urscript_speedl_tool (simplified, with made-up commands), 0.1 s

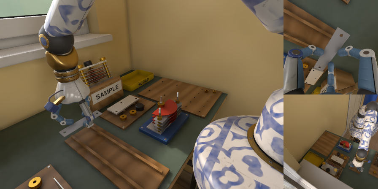R -204 313 395, -1 100 0, -78 0 63, 39, tips 0 -28 133, 23 14 132, -23 14 132. Base. Camera 365, -2 49 87, 100 5 0

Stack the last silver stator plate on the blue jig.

speedl(in_tool([-0.115, -0.100, -0.209, 0.00, 0.00, 0.00]), a=5)
rq_move(192)
set_thumb([0.000, 0.000, 0.000])
set_index([0.000, 0.000, 0.000])
set_middle([0.000, 0.000, 0.000])
set_base([0.000, 0.000, 0.00])
